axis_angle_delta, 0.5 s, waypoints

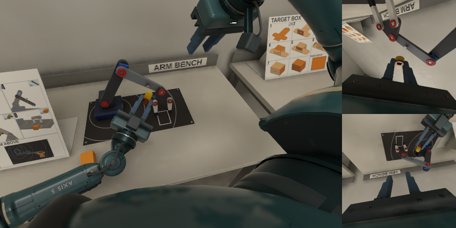R 380 -300 345, 56 2 -83, 10 99 10, 36. L 456 -169 169, 60 -77 20, 65 62 44, 22. Base. Head -32 48. Camera 96 -42 521, 57 -35 -74, -53 -85 0

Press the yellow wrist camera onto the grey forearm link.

left position: 1.7 -2.7 -0.1; rotation: 0.13 -0.66 0.74 25.9; gripper: 0.0
base: 0.0 0.0 0.0
head: 0.1 0.0
